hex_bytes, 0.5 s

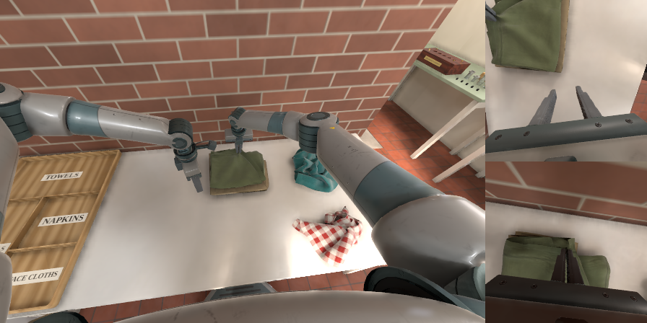R -21 703 653, -2 98 21, 99 0 11, 4. L -177 594 372, 0 100 0, 37 0 -93, 50. Base. Head -7 51. Camera 1567, 0 78 63, 100 0 0

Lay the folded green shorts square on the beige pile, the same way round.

88D85F842800800800FC18008008008008008009B7800800800800800
